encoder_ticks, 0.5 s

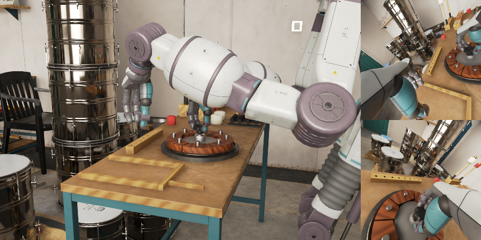R joints 24 0 -53 110 -31 -114 81, 469 101 91, 0 1 -100, 75 -66 0, 37, tips 21 29 153, 34 86 154, 9 87 154. L joints 16 35 9 110 58 -83 -32, 571 385 165, 0 0 -100, -76 64 0, 57, tips 21 -19 153, 34 -96 155, 9 -97 155. Torso joints 540. Camera 103 1283 390, 34 -91 -22, -94 -35 1
2320,2052,1440,3294,1696,748,2968,37,21,29,153,34,86,154,9,87,154,2227,2445,2148,3300,2707,1109,1681,57,21,-19,153,34,-96,155,9,-97,155,540

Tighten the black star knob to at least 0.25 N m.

2267,1965,1512,3250,1573,737,2972,23,25,49,148,32,76,152,9,78,151,2229,2445,2148,3299,2708,1109,1680,56,21,-19,153,34,-96,155,9,-97,155,540
